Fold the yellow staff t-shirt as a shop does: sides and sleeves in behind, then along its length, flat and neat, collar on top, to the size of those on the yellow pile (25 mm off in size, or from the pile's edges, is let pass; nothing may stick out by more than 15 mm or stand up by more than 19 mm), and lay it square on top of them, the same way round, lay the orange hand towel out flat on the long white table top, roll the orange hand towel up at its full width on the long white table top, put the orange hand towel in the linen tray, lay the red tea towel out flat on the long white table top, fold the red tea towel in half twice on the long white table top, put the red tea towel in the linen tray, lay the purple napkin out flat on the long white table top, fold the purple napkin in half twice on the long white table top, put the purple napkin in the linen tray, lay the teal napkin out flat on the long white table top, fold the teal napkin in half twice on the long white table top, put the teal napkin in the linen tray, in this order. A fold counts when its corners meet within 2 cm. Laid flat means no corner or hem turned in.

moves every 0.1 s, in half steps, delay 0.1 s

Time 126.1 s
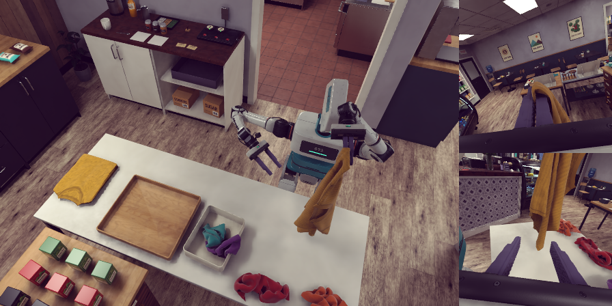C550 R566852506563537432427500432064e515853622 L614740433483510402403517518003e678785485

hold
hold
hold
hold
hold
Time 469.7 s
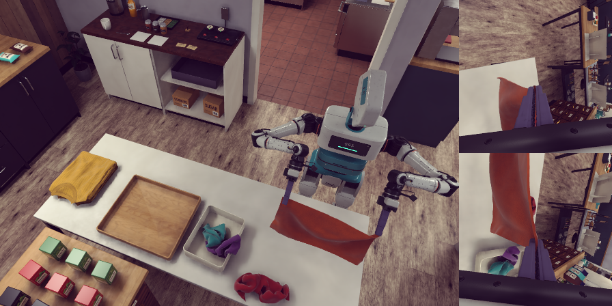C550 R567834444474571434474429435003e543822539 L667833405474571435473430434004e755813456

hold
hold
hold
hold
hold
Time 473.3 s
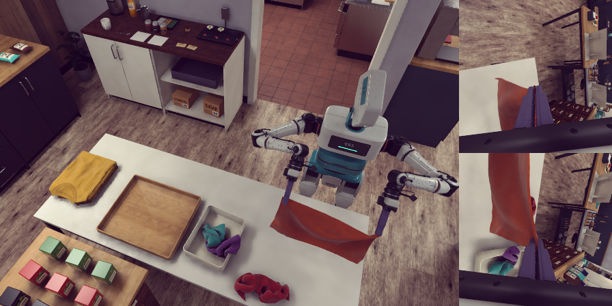C550 R567835443474570434474429435003e543823539 L667833404474571435473430434004e754814456

R471540440e510512484 L477518448
R473538442 L477516450
R473534444 L479516452
R475536444 L479518450
R475536442 L479516450
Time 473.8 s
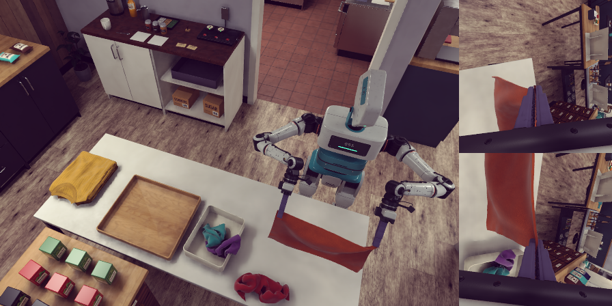C550 R559845428474571434474430434003e546827533 L661838390475572435473430434004e747815453

R477536446 L481518456
R483538466 L488526472
R492540484 L494534486
R496540492 L498538494
R498542500 L502540500
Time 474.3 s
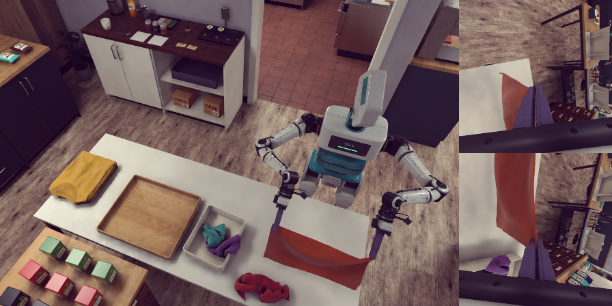C550 R555856418474571434474429434003e548831530 L657845382474571435473430434004e743819452

R504550520 L510554524
R513560544 L519564548e544524511
R515564558 L523570558e546524513
R517564560e479520550 L523572558
R519562558 L523570558
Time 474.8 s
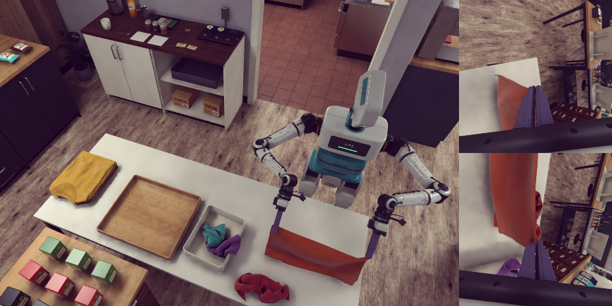C550 R557872428474570434474429435003e544839540 L662862392474571434473429434004e753826455

R521556558 L523564556
R523556558 L523566556
R521556556 L521564558
R521558554 L521564558
R521556556 L523564556e526546520
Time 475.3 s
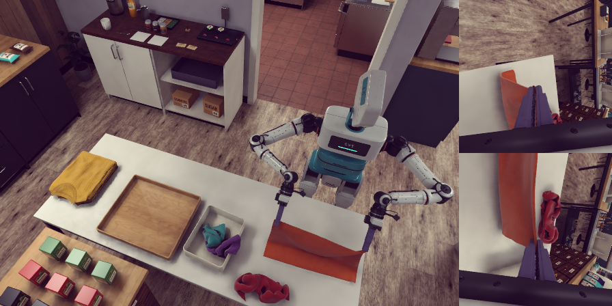C550 R563887443474570434474429435003e541844552 L668880408474571434473429434004e761834459

R521556556 L523564554e526566528
R521558554 L523564552e525574534
R519558554 L523564552e523572538
R517558554 L523566552e523570544
R519554554 L523564552e523568550
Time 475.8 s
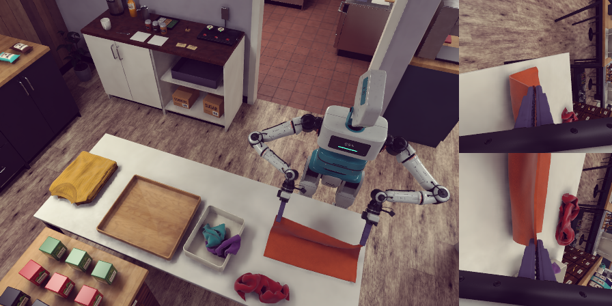C550 R569903458474570434474429435003e540848562 L674897422474571435473430434004e768853468

R521556554 L523564552e523564554
R519552548 L521560548e521556554
R515546542 L517554542e519548552
R513544538 L517552540e517544554
R513542538 L517552538e517540556
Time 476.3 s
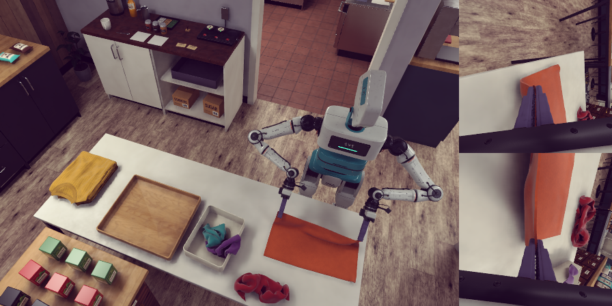C550 R574917472474570434474429435003e541852569 L680914435474571435473430434004e773868483

R513542540 L517550538e517536558
R513540538 L517548536e515530558
R506526524 L510530524e511518536
Le504506512
hold
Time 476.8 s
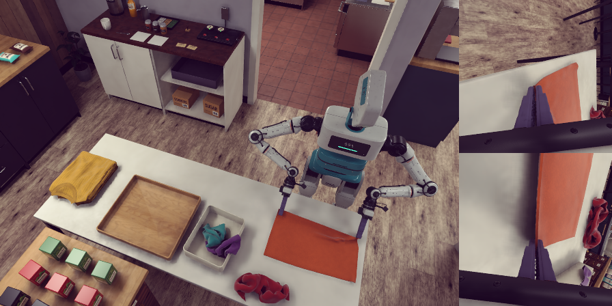C550 R577926480474570434474429435003e542855573 L684925444474571434473430434004e776874494

hold
hold
hold
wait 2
R502500500 L508500510
R502500502 L514502518e514500520
